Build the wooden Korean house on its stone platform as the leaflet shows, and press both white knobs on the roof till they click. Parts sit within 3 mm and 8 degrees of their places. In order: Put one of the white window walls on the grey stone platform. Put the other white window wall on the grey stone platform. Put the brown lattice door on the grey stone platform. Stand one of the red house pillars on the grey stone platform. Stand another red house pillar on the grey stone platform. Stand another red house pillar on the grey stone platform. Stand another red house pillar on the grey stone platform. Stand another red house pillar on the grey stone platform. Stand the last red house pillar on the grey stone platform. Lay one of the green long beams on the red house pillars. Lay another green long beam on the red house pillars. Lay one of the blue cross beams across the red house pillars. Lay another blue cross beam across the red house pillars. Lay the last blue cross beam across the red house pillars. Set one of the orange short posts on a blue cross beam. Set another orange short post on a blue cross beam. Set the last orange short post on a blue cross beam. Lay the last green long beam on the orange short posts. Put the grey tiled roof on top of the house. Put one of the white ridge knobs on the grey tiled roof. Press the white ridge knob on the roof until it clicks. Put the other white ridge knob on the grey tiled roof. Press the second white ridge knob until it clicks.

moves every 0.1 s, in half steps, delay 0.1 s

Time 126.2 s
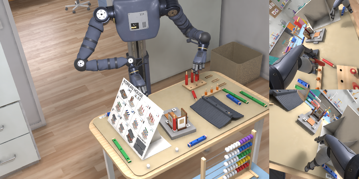C533 R486788683500600500543500410096t515488623i521606624m504606625r487607622l472604602e394733698 L576766702500600501548499588012t515466624i524438625m506439625r490459560l479460554e578736798

L455498443498520500500l500500499
L453498443500520502500t501494499i499504499r499499498
L453498445500520502500m500502499l500499499
L453498447498520500500l500499499
L451498447498520500500
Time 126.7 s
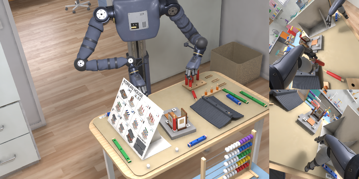C533 R486788683500600500543500410096t515488623i521606624m504606625r487607622l472604602e394733698 L564766686500600501564500577012t515466624i524438625m506440624r490458558l479459553e585741779

L451498445500518500500e496516424
L453498445500518502500t501495498e491516421
L451496445498520502500t501496499i500503499e488512423
L451496443498520500500t501495498
L453498441500520500500t501496499m500501500
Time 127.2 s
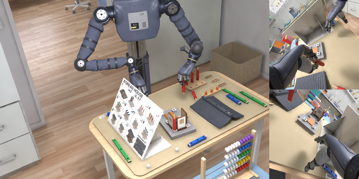C533 R486788683500600500543500410096t515488623i521606624m504606625r487607622l472604602e394733698 L551765671500600500577500564012t515466624i524438625m506440624r490458558l478459553e584745759

L453500441500520500500t501495499
L451502445500520502500t501494499i499504499m500502499
L449506449498520502500
L449506451498520500500
L449506451498520500500
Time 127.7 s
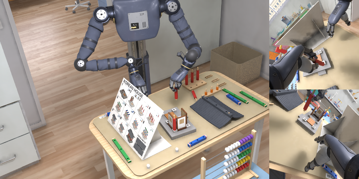C533 R486788683500600500543500410096t515488623i521606624m504606625r487607622l472604602e394733698 L538766656500600500588500548012t515466624i524438625m506440624r490458558l478459553e579744738

L449508449500520500500
L451512449500520500500
L455514445498520500500
L459514442498520502500
L470516438500520502500
